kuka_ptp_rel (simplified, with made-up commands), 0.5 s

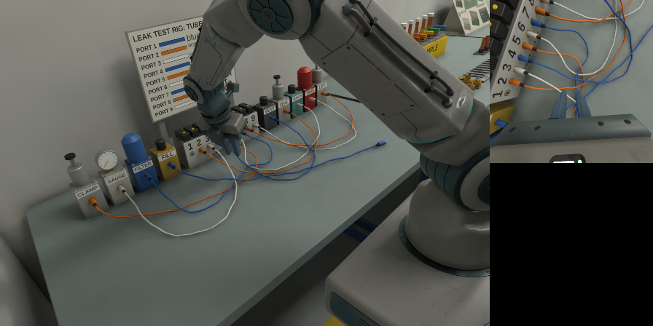R joints -54 41 -50 103 15 45 69, 570 82 943, 13 -31 -94, -93 -38 -1, 17. Torso joints 510. Base. Camera -41 506 1353, 68 -51 -52, -65 -75 -12

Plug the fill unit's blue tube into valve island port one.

PTP_REL {A1 0.07, A2 -0.91, A3 -7.02, A4 5.57, A5 4.88, A6 6.10, A7 15.67}
GRIP(14.3)
